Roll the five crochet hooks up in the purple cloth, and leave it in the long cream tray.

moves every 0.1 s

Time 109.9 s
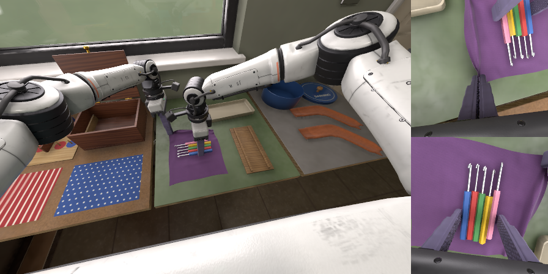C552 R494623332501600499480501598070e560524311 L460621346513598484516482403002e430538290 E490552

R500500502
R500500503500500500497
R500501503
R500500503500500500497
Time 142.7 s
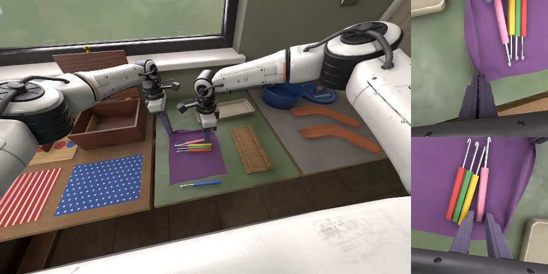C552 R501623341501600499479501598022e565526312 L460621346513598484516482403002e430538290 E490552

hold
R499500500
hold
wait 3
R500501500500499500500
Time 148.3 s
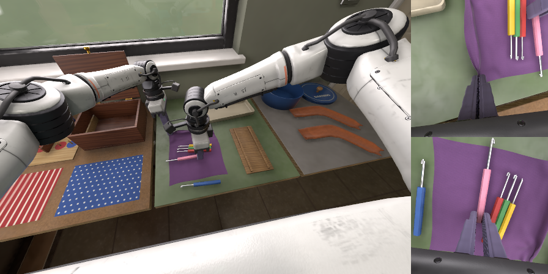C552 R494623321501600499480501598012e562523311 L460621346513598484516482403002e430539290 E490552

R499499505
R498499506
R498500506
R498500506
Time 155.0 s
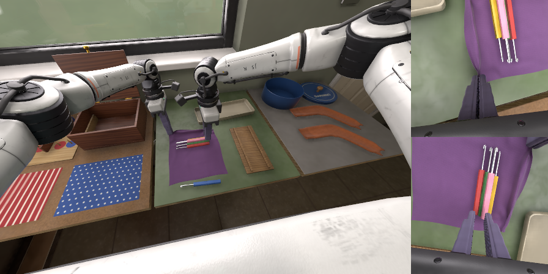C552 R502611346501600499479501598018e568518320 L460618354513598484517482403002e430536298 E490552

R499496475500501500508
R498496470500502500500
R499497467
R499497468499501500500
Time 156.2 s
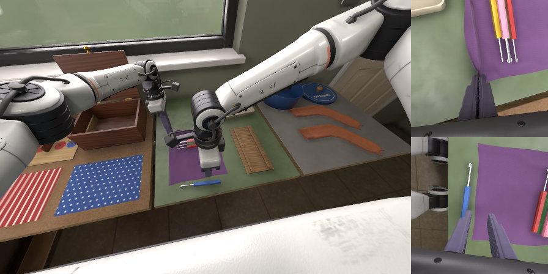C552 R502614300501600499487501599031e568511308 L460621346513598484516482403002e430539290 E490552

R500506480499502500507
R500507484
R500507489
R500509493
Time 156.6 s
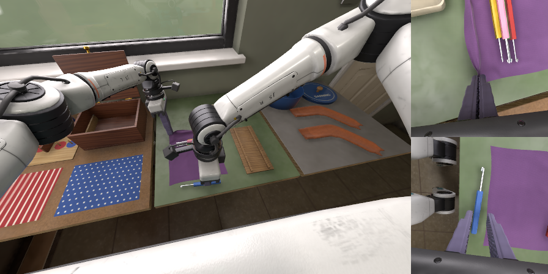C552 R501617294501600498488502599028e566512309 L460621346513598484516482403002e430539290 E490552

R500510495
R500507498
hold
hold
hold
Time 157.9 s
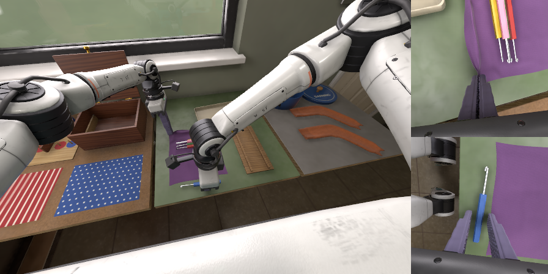C552 R501624293501600499488501599031e563517310 L460621346513598484516482403002e430539290 E490552

hold
R500500500500500501488
hold
hold
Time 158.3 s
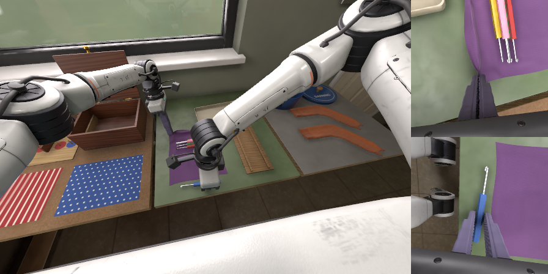C552 R501624293500600499488501599017e563517310 L460621346513598484516482403002e430539290 E490552

hold
R500500500500500500492
hold
R500500500500500500496
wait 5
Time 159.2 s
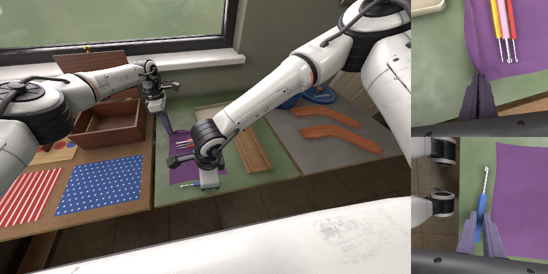C552 R501624293500600499488501599012e563517310 L460621346513598484516482403002e430539290 E490552

R500495502502500500500
R500490503503500500500
R499488504504499500500
R499487506505499500500e498486496
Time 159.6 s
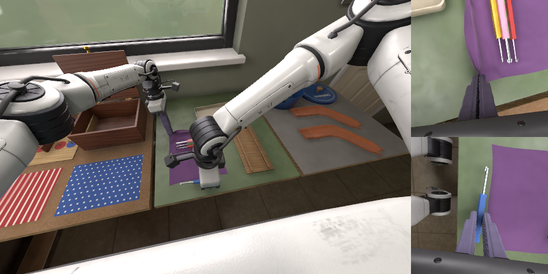C552 R501620294500600503488497599012e564514309 L460621346513598484516482403002e430539290 E490552

R499489510506499500500e498486496
R498492515506498501500e500491497
R496494522507498501500
R494493529508499501500
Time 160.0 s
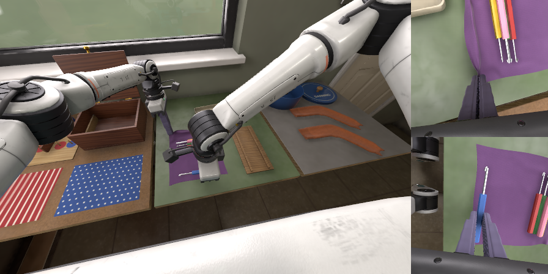C552 R500615302499599514485486598012e563509308 L460621346513598484516482403002e430539290 E490552

R494493533508499501500
R493494536508498501500
R493495536508498502500
R492496535508499502500e498498499
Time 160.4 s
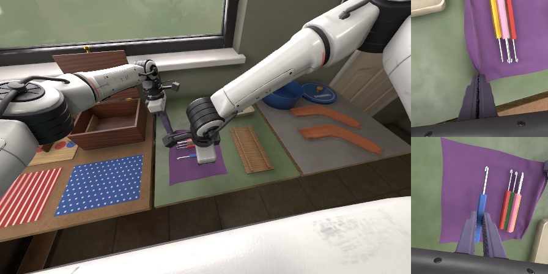C552 R497612318496597526483474595012e564508307 L460621346513598484516482403002e430539290 E490552

R493497531507499501500e496498499
R494497526507499501500e497500500
R495499522506499501500e498501501
R496502518505499501500e497503501
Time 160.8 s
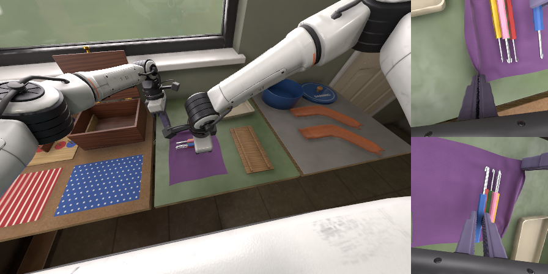C552 R494612329495594535482465592012e562508308 L460621346513598484516482403002e430538290 E490552

R496505517505499501500e497504501
R497507515505499501500
R498507512
R498506508502500501500
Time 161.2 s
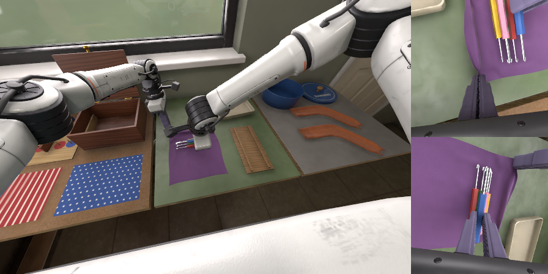C552 R492612344493591540481460589012e561508318 L460618354513598484517482403002e430536298 E490552

R499505504
R500505501
R500503500
hold
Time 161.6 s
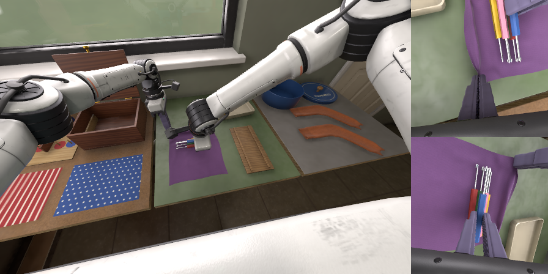C552 R492614345492591541481459589012e560510318 L460618354513598484517482403002e430536298 E490552

hold
R499501500
R499501499
R500502499
R500503499
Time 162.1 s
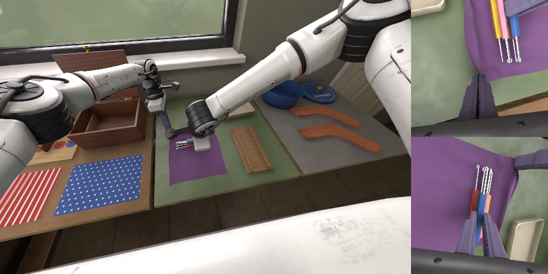C552 R492614344492591540481459589012e560510318 L460618354513598484517482403002e430536298 E490552

R499504500
R499503500
R499503500
hold
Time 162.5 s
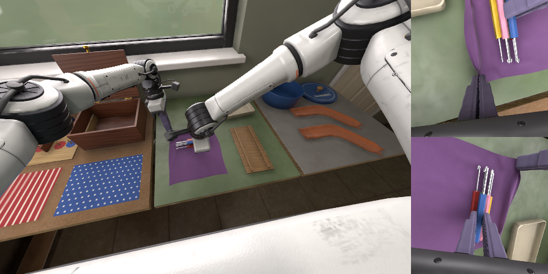C552 R492616344492591541481459589012e559511319 L460618354513598484517482403002e430536298 E490552

R500501499
hold
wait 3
R500501501
hold
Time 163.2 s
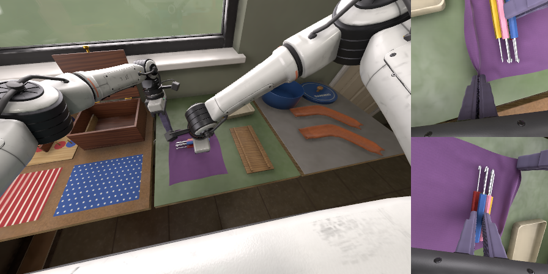C552 R492616344492591541481459589012e559512319 L460618354513598484517482403002e430536298 E490552

R500501500
hold
hold
hold
R500500500500499500515
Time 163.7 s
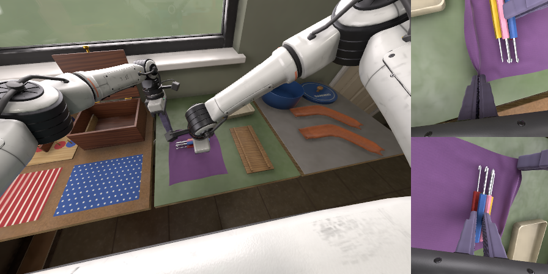C552 R492616344492591540481459589012e559512319 L460618354513598484517482403002e430536298 E490552

R500500500500499500504
hold
hold
hold
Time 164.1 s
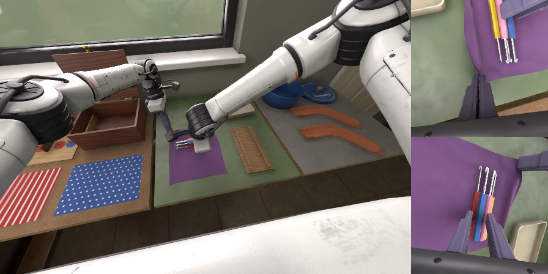C552 R492616344492591540480459589023e559512319 L460618354513598484517482403002e430536298 E490552

hold
R500498500
R500496499
R500493498
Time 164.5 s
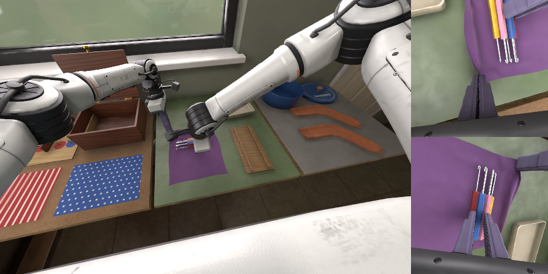C552 R492615344492591540480459589016e559511319 L460618354513598484517482403002e430536298 E490552

R501490497
R502488496
R501487496
R500489496
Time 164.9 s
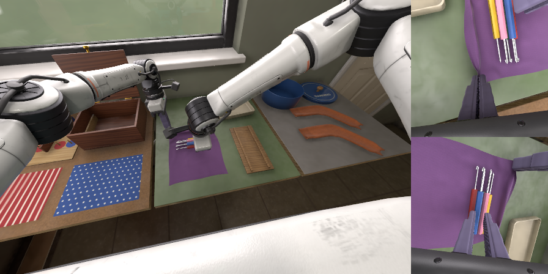C552 R492610342492591540480459589016e561508318 L460618354513598484517482403002e430536298 E490552

R500492497
R500495498
hold
hold
hold
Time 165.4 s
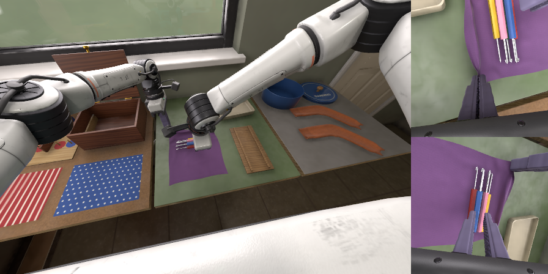C552 R492608342492591540480459589016e562506317 L460618354513598484517482403002e430536298 E490552

R503500502498501500504
R507499505496501500503e509497499
R511497510494500501500e516497499
R515496513492501501506
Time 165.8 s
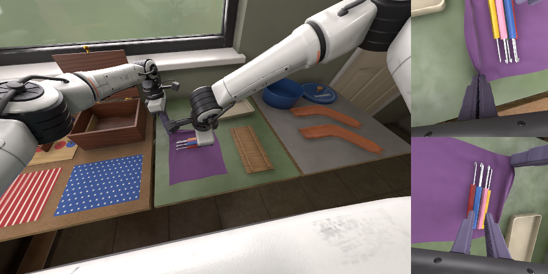C552 R495607344492593535481464591020e566506317 L460618354513598484517482403002e430536298 E490552

R517497514490501501500
R517498515489501501504
R515498514489501501500
R513498513490500500500
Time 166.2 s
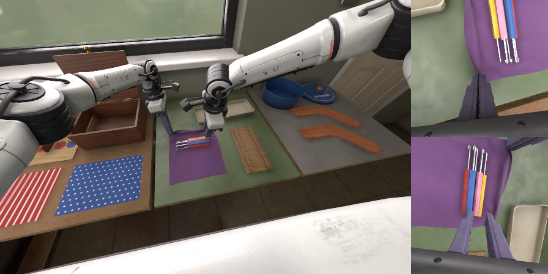C552 R503609342491598520484479596024e575511307 L460621346513598484516482403002e430539290 E490552

R509500513490500499500
R506503513489500499504
R504505514488499499500
R503507515488499499500
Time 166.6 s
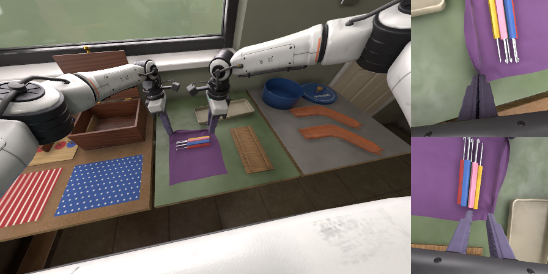C552 R506610348492600502484496599028e574518309 L460621346513598484516482403002e430539290 E490552

R502508515488499499500
R501507514488498499500
R500506513490498499500
R500505512492499499505
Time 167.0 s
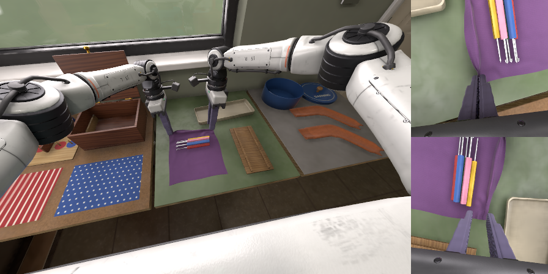C552 R506614354494598483481515597028e564528312 L460621346513598484516482403002e430539290 E490552

R500504509494500499500
R500503506496500499500
R500502504499500499497
R500501501500500500500
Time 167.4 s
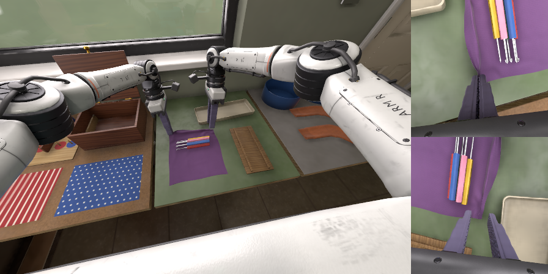C552 R506615356495597476481522596033e556533312 L460621346513598484516482403002e430539290 E490552

hold
hold
R500499501
hold
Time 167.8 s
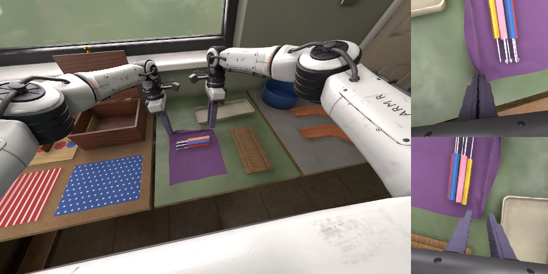C552 R506615356495597476481522596029e556533312 L460621346513598484516482403002e430539290 E490552

hold
hold
R500502500502500500500
R500504500504500500503
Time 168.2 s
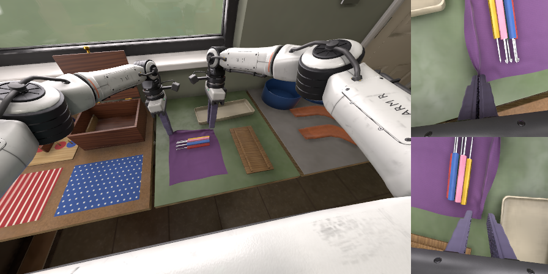C552 R506616356495598479481520596029e557532312 L460621346513598484516482403002e430539290 E490552

R500506500505500500500
R499508500507500500495
R500509500508500500500
R500509499507500500500
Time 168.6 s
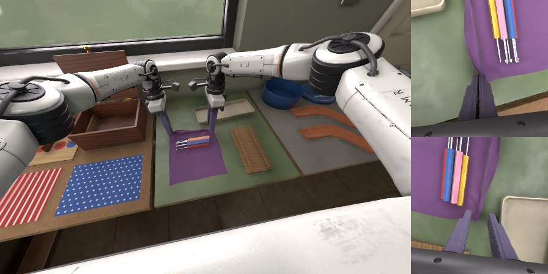C552 R506619357495599489481510598032e563530312 L460621346513598484516482403002e430539290 E490552

R500508499506500500500
R500507499504500500500
R500505499
R500504500
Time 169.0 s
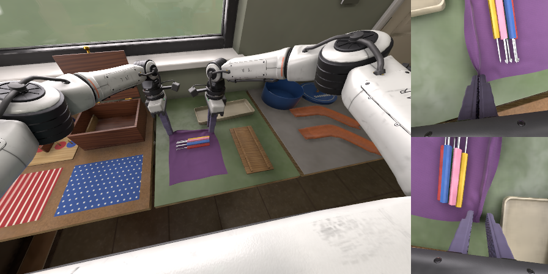C552 R506622356495600494481505598024e565529312 L460621346513598484516482403002e430539290 E490552

R500504500500500500500
R500503500
R500503500
hold
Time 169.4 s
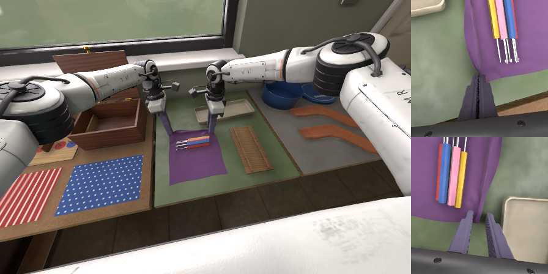C552 R506623356495600494481505598024e565530312 L460621346513598484516482403002e430539290 E490552

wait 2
R500500500
R500501500
R500502500
R500502500
